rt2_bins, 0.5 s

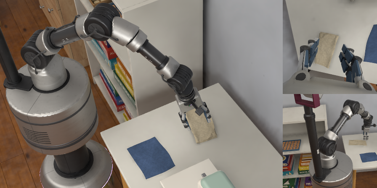R 47 -613 862, 13 -19 -97, -54 81 -23, 70. Camera -1084 -933 2281, 62 30 -73, 34 -94 -9

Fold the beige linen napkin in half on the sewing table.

0 92 195 140 161 151 129 106
